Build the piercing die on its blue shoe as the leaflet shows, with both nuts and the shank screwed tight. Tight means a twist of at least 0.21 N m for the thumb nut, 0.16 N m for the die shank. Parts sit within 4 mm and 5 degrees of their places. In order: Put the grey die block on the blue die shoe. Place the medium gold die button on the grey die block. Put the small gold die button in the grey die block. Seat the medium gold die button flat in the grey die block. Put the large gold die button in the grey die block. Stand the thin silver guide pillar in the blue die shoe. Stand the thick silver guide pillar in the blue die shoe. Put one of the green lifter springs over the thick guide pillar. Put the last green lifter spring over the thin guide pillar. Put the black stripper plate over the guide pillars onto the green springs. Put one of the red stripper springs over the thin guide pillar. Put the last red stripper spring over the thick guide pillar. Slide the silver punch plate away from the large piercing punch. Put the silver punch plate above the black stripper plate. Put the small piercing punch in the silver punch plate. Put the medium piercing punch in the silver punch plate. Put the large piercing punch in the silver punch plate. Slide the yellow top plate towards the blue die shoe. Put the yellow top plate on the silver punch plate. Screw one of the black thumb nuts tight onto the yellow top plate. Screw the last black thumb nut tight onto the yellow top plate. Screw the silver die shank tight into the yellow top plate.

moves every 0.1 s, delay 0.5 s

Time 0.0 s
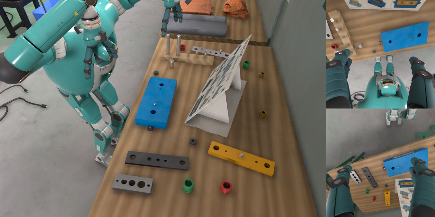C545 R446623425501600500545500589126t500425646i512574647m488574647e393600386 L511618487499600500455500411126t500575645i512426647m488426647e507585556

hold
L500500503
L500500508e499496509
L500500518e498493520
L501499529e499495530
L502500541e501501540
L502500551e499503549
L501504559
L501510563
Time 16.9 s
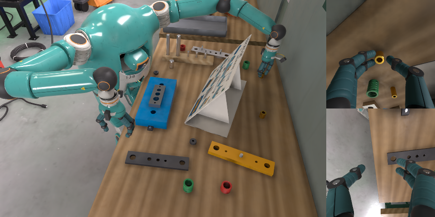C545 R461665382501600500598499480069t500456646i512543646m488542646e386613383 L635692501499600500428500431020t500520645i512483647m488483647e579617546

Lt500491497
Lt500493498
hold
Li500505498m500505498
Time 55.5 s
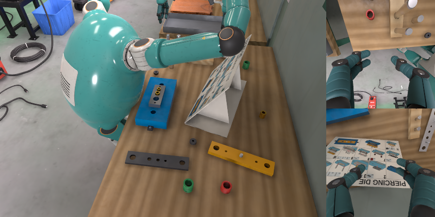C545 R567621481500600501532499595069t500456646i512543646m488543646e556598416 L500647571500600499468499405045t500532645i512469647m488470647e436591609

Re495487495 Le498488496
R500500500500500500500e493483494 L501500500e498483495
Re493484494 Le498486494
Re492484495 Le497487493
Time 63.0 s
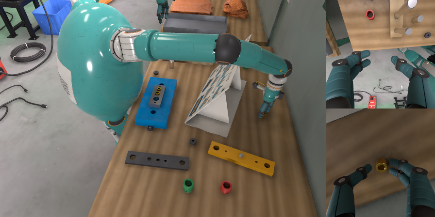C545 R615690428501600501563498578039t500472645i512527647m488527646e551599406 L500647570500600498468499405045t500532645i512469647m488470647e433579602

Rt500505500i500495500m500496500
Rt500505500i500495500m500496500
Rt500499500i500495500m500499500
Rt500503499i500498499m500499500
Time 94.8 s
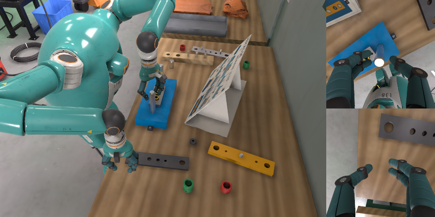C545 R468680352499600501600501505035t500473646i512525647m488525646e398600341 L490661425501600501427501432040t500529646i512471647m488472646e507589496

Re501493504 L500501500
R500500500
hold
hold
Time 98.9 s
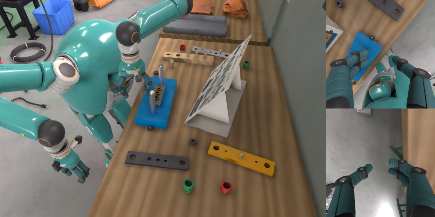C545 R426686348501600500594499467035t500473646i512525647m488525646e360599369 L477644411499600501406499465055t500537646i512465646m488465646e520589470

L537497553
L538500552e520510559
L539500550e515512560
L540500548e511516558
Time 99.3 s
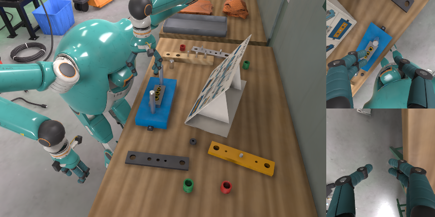C545 R426686348501600501594499467035t500473646i512525647m488525646e360599369 L487632429499600500406499465061t500540646i512462647m488462646e528583487

L542501546e506517556
L543500544
L544499543
L546500541
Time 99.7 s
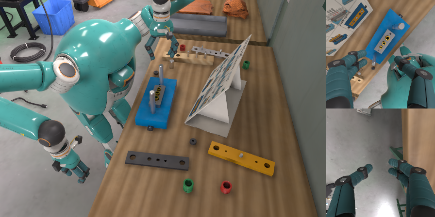C545 R426686348501600500594499467035t500473646i512525647m488525646e360599369 L505630455499600500406499465061t500540646i512461647m488462646e541587519

L547500539
L548500538
L550500536e489511530
L551500534
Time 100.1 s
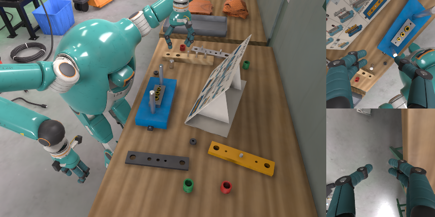C545 R426686348501600500594499467035t500473646i512525647m488525646e360599369 L522630472499600500406499466061t500540646i512461647m488462646e542593537

L552500533
L554501531
L556502529
L557504527
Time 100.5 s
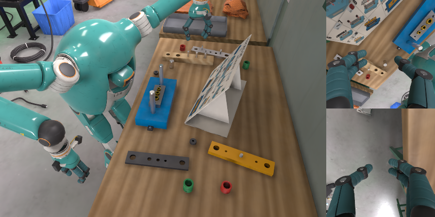C545 R426686348501600500594499466035t500473646i512525647m488525646e360599369 L545630491498600500406498465061t500540646i512461647m488462646e538602558

L558512525
L560522523e507504491
L561535521
L561543519
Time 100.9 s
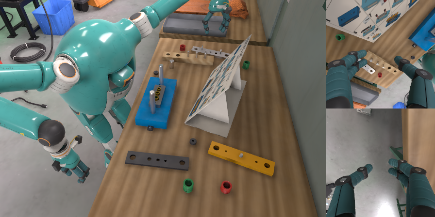C545 R426686348501600500594499467035t500473646i512525647m488525646e360599369 L565630504498600500406498466061t500540646i512461647m488462646e536605563

L557549516
L551551512
L540552508
L530551505
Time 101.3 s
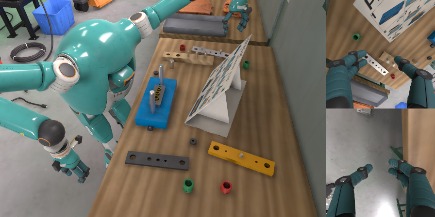C545 R426686348501600500594499467035t500473646i512525647m488525646e360599369 L593639516498600500406498465061t500540646i512461647m488462646e540608559

L518545502
L508538500
L502526499
L501516498
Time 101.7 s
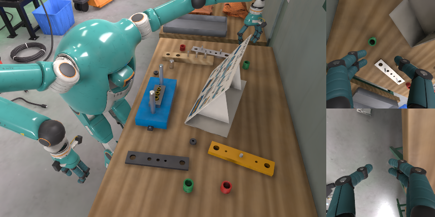C545 R426686348501600500594499467035t500473646i512525647m488525646e360599369 L613658522498600500406498465061t500540646i512461647m488462646e546613551

L501507499
L500503499
hold
L500500500
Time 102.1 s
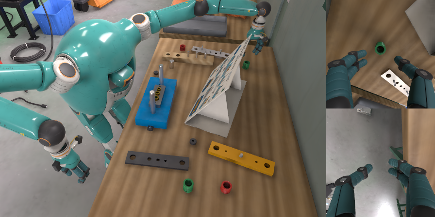C545 R426686348501600500594499467035t500473646i512525647m488525646e360599369 L619677524499600500406499465061t500540646i512461647m488462646e549622547

Lt500496500i500504500m500504500
L500503500t500495500i500505500m500505500
L500507500t500495500i500505500
L500512500t500495500i500505500m500505500
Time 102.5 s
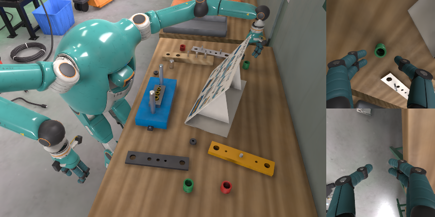C545 R426686348501600500594499466035t500473646i512525647m488525646e360599369 L619679523499600500406499465061t500540646i512461647m488462646e550623547

L499516500499500499500t500495500i500505500m500505500
L499518500t500495500i500505500m500505500
L500517500t500495500i500505500m500505500e500502501
L500514499t500495500i500505500m500505500
L500509500t500495500i500505500m500505500
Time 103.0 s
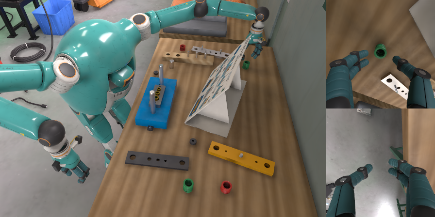C545 R426686348501600500594499467035t500473646i512525647m488525646e360599369 L619682523499600500406499465051t500535646i512466647m488466646e550624548

L500505501t500495500i500505500m500505500
Lt500495500i500505500m500504500
L500500500t500495500i500505500m500504500
Lt500499500i500505500m500504500
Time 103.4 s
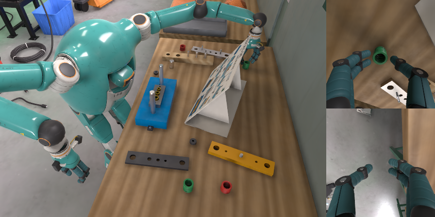C545 R426686348501600500594499467035t500473646i512525647m488525646e360599369 L619689523500600499406500465040t500529646i512472647m488472646e549625549

Lt500497499i500502499m500501500
Lt500492497i500505498m500505498
Lt500487495i500508497m500508497
Lt500486495i500510497m500509497
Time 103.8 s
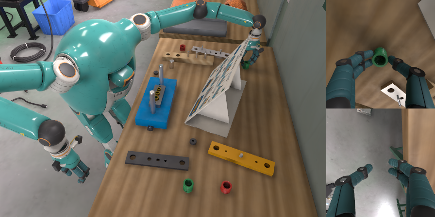C545 R426686348501600500594499467035t500473646i512525647m488525646e360599369 L619690523500600499406500465030t500524646i512477647m488476646e549626549

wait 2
L500495500
L500490500m500509497
L500480500
L500472500
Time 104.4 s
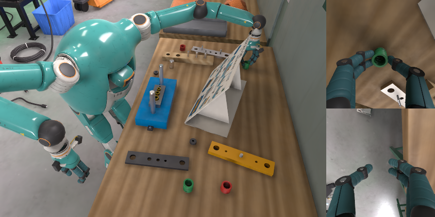C545 R426686348501600500594499467035t500473646i512525647m488525646e360599369 L619691523500600499406500465027t500522645i512478646m488478646e549626549

L500463500
L499458500
L494454499
L488454497501501500500
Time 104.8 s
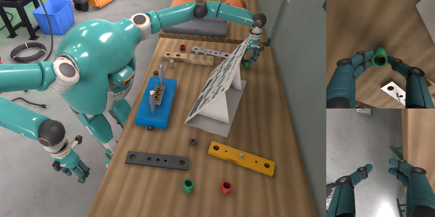C545 R426686348501600500594499467035t500473646i512525647m488525646e360599369 L619686523500600499406500465027t500522645i512478646m488478646e549624549

L479454496t500488496i500506498m500511497
L469455495500501501500
L459457492500502501500
L451461489500503501500
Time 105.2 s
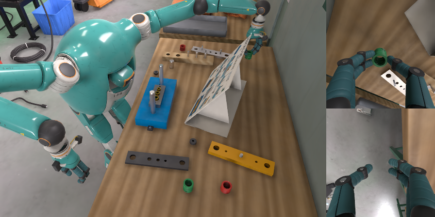C545 R426686348501600500594499466035t500473646i512525647m488525646e360599369 L619671523500600499406500465027t500522645i512480646m488477646e549620548

L444469486500504500500
L441477483500504501500
L441487480500503501500
L442495478500503501500
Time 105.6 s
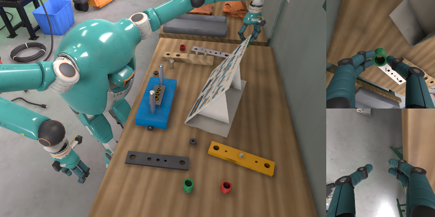C545 R426686348501600500594499467035t500473646i512525647m488525646e360599369 L606649521500600500405500468026t500522645i512480646m488476646e543611556

L444499475500504502500
L445500473499504502500
L447500471499504502500e499494498
L448500469500504501500e503491491
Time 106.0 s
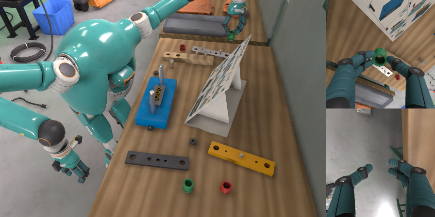C545 R426686348501600500594499466035t500473646i512525647m488525646e360599369 L584639515501600500404501472026t500522645i512480646m488476646e537609564

L449500466500504501500
L451501464499504502500
L453500462499504502500
L454500460500503501500
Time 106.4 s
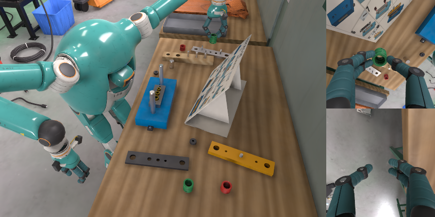C545 R426686348501600500594499467035t500473646i512525647m488525646e360599369 L557638503501600501402501478026t500522645i512480646m488476646e534607568

L455500458500503501500
L457500456499504502500e512484451
L459500454499504502500e508482446
L460500453500504501500e504482441
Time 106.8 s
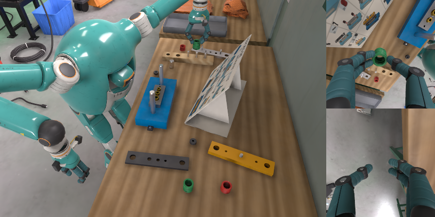C545 R426686348501600500594499467035t500473646i512525647m488525646e360599369 L536638488501600501401501484026t500522645i512480646m488476646e538603559

L462501451500504501500e500485438
L464501449500503501500e495488437
L466500448499503500500m500513496e489489438
L469500448499504500500e485492442
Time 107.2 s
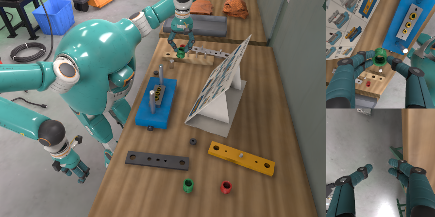C545 R426686348501600500594499467035t500473646i512525647m488525646e360599369 L520638472500600501401500488026t500522645i512480646m488476646e543598543

L474499453499504500500e483494450
L479501459e483497458
L484505468499502500500
L489510477
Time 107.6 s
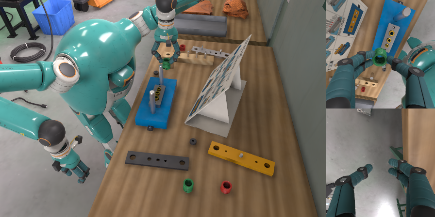C545 R426686348501600500594499467035t500473646i512525647m488525646e360599369 L502639448500600502400500494026t500522645i512480646m488476646e542590509

L494511486
L498510493
hold
L500501500
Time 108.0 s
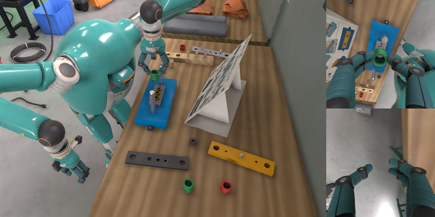C545 R426686348501600500594499467035t500473646i512525647m488525646e360599369 L492639430500600502400500499026t500522645i512480646m488476646e534589490

hold
hold
L500504500
L500508500500501499500
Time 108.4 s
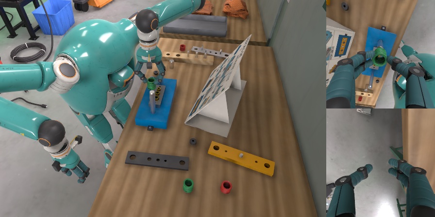C545 R426686348501600500594499467035t500473646i512525647m488525646e360599369 L490643426500600501400500499026t500522645i512480646m488476646e533591486

L500511499
L500513499
L500514500
L500514500
L500518500
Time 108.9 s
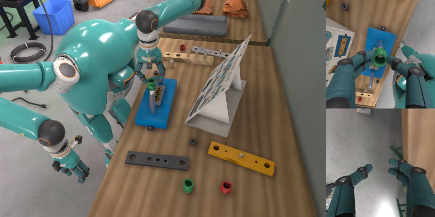C545 R426686348501600500594499466035t500473646i512525647m488525646e360599369 L490645426500600501400500499026t500522645i512480646m488476646e534591485

L500524500e502506497
L500529500e503509496
L500532500
L500534500
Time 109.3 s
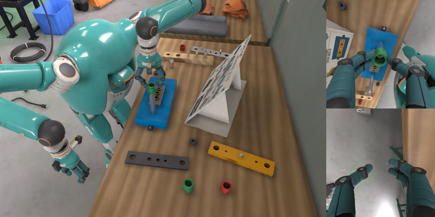C545 R426686348501600500594499466035t500473646i512525647m488525646e360599369 L490650426500600501400500500026t500522645i512480646m488476646e535593485

L500531500
L500527501
L500522500
L500515500
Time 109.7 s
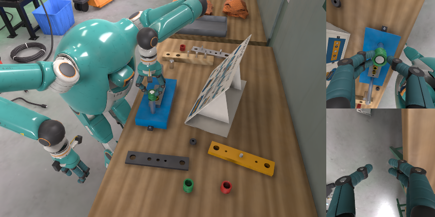C545 R426685348501600500594499467035t500473646i512525647m488525646e360599369 L490659426501600501400501500026t500522645i512480646m488476646e536597483

L500510500
hold
hold
hold
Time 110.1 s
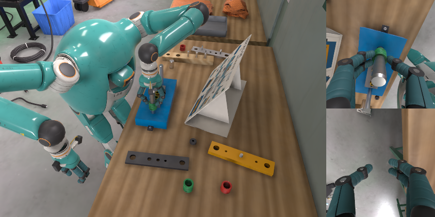C545 R426686348501600500594499467035t500473646i512525647m488525646e360599369 L490674426500600501400500500026t500522645i512480646m488476646e538605480

Lt500491497i500504499m500510497
L500499500t500497499i500501500m500503499
Lt500501500i500499500m500499500
L500499500t500502500i500498500m500498500
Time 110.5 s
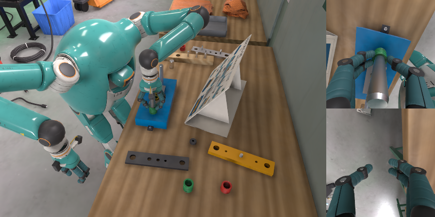C545 R426686348501600500594499467035t500473646i512525647m488525646e360599369 L490678426500600501400500500026t500522645i512480646m488477646e539606480

Lt500503500i500497500m500497500
Lt500504500i500496500m500496500
Lt500507500i500492500m500493500
Lm500496500
hold
R501499500t500496500i500505500m500505500 L500499500t500502500
R505495500t500487500i500513500m500513500 L500494500
R512489499m500513500 L500488500i500499500
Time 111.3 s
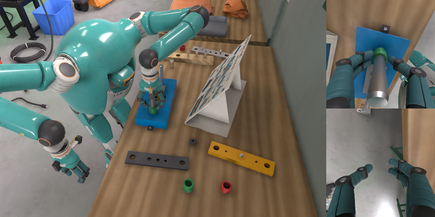C545 R426686348501600500594499467035t500473646i512525647m488525646e360599369 L490678426500600501400500500037t500527645i512475646m488471646e539606480

R522484498 L500477500
R533483498 L500467500e494480506
R544488498 L500458500
R552495497 L502455502500499500500
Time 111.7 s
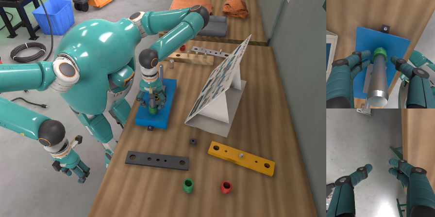C545 R427685348501600500594499467043t500469646i512530647m488529647e360599369 L490677426500600501400500500045t500531645i512470646m488469646e539606480

R559499496 L507458507500498500500
R562500496 L513465514500497500500
R563500496e561538475 L521476523500495500500
R562500497e563527485 L528486531501493500500
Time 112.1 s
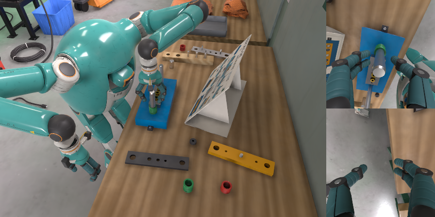C545 R438679347501600500594499467061t500461646i512538647m488538646e364604363 L490666426501600501400501500045t500531645i512470646m488469646e537601482

R562501498 L535494539501492500500
R562501497 L540499544500491500500
R562502497 L543501546500490501500
R561500497499500499500 L543500547500489500500e507510562
